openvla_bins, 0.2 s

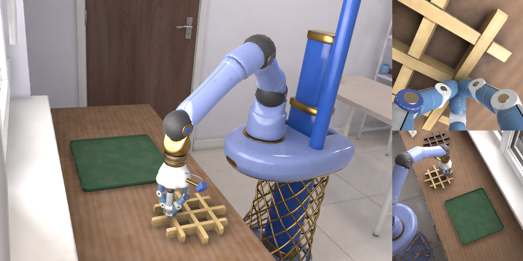R -69 216 1037, -10 91 40, -92 7 -40, 0, tips 0 -8 148, 7 4 148, -6 4 148. Base. Camera 1436, 10 -91 -40

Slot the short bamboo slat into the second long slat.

128 127 128 128 128 128 0 128 131 127 125 126 128 131 126 127 128 128 128
